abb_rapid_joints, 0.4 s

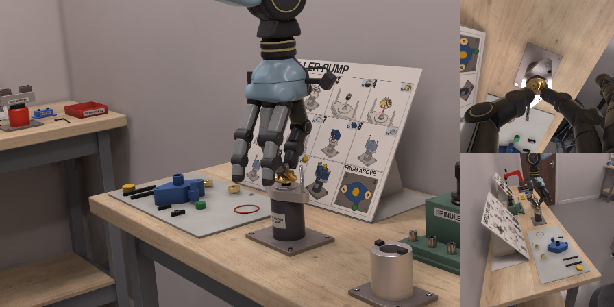R joints 71 74 65 84 109 -68 -29, 685 -455 999, 0 -1 -100, -82 -57 1, 10, tips 0 -16 175, 30 94 176, 0 17 179, -30 95 176. Torso joints 680. Base. Camera 226 -1651 1334, 28 93 -24, 95 -31 -8
MoveAbsJ [71.3,74.4,64.6,83.6,109.1,-68.0,-29.4], vmax, fine, tool0;
g_MoveTo 9.8;
Set_thumb [0.0,-16.4,174.8];
Set_index [30.3,94.4,176.1];
Set_middle [0.0,16.7,179.2];
Set_ring [-30.3,94.9,176.2];
Set_torso [680.4];
Set_base [0.0,0.0,0.0];

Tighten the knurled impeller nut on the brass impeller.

MoveAbsJ [70.8,73.2,62.9,83.7,111.3,-66.4,-11.5], vmax, fine, tool0;
g_MoveTo 0.0;
Set_thumb [0.0,5.0,164.7];
Set_index [30.3,95.2,176.1];
Set_middle [0.0,-22.0,156.6];
Set_ring [-30.3,95.5,176.1];
